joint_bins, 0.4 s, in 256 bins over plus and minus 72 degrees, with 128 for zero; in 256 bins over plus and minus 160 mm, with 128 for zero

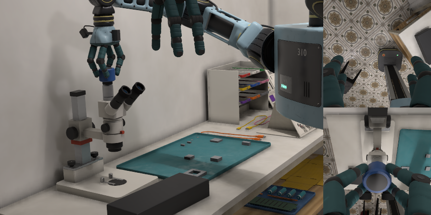R joints 134 56 -124 75 111 -100 154, 505 -407 361, 1 0 -100, -77 -64 0, 28, tips 19 -22 130, 19 22 130, -19 22 130, -19 -23 130. L joints 132 34 -102 66 -63 115 -56, 494 237 485, 0 0 -100, 0 -100 0, 112, tips 19 66 131, 19 -66 131, -19 -66 131, -19 66 131. Torso joints 680. Base. Camera 773 1108 567, -27 -94 -20, -96 28 -5

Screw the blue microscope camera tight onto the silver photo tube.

128 128 128 128 128 128 128 70 128 120 130 128 140 131 128 139 131 128 115 131 128 128 128 128 128 128 128 255 128 128 128 128 128 128 128 128 128 128 128 128 128 128 128 128
